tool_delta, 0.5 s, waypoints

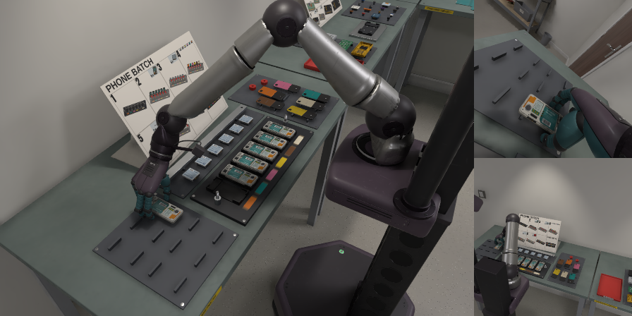R -207 729 624, 0 100 0, -52 0 -85, 55, tips 15 12 125, 24 82 125, 6 82 125, -10 41 66, -21 39 60. Camera 737, 0 67 75, 100 0 0

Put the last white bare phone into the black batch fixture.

R501499499500500500472t500507500i500490500m500491500l500500499
